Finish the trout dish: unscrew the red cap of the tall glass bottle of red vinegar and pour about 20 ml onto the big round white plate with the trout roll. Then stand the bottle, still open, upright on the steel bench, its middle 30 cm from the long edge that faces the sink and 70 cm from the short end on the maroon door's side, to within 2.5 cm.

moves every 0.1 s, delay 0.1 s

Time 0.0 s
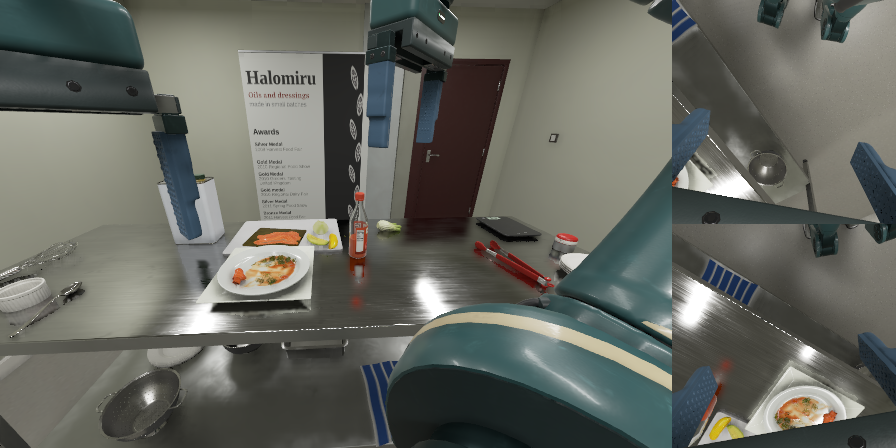C522 R522503324499600500433499426110e578484291 L462518280500600500433500426110e416497231

hold
R500502502501501501500
R500506506504503502500e507506504
R499512513507506506500e514514511
R497518520510509510500e521524518
R495523526511514515500e526531518
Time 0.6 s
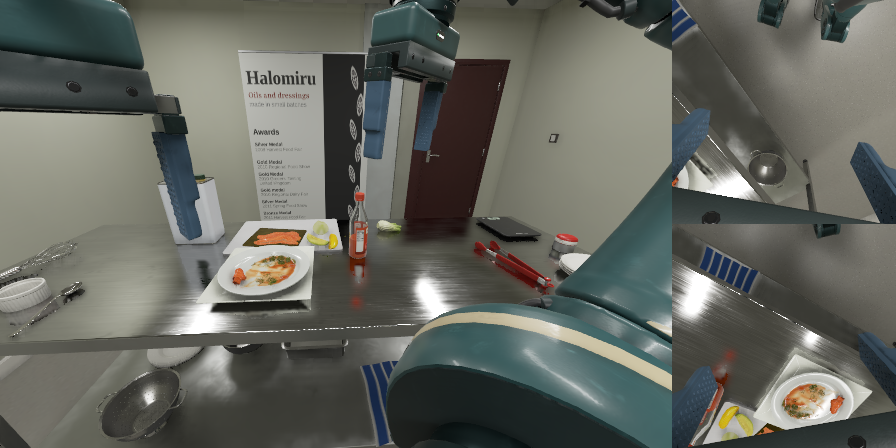C522 R522506327495600505429501429110e582487293 L462518280500600500433500426110e416497231

R493527530510518519500
R492528531507521523500
R490527530503522525500
R490525528497523527500e521536504
R490523525492523528500e518533500
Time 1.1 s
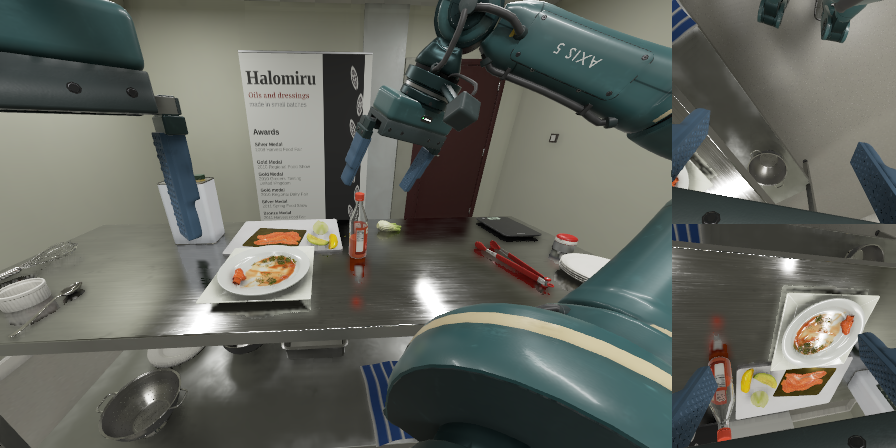C522 R517521344462589527412475460110e596506300 L462518280500600500433500426110e416497231

R491521522488521527500e515529498
R491520520485520526500
R492518519483519526500
R492518518481519526500
R493517518480518526500
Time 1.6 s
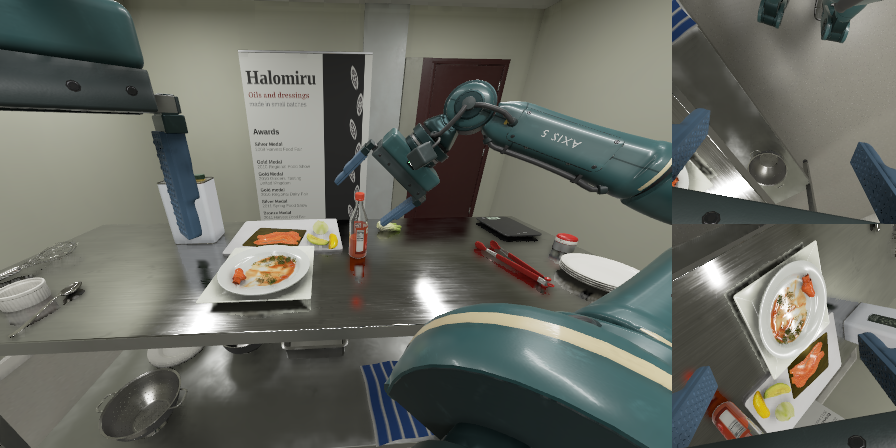C522 R512532356432568526431428507110e604521299 L462518280500600500433500426110e416497231

R494517518480517526500
R496516518480516526500
R497517519479516526500
R498517520480516526500
R499517521481516527500
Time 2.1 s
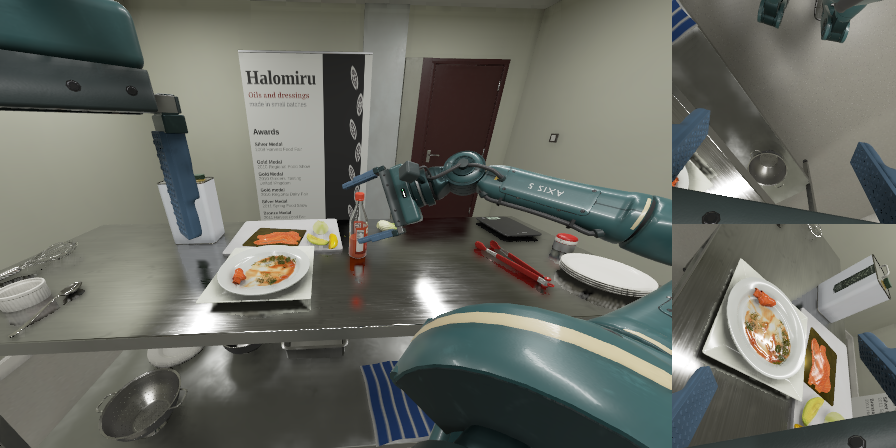C522 R509541366413540530481418554110e607530297 L462518280500600500433500426110e416497231

R502518523483517527500
R504520526485519527500
R507521528487522526500
R510522530488525525500
R513523531490527523500
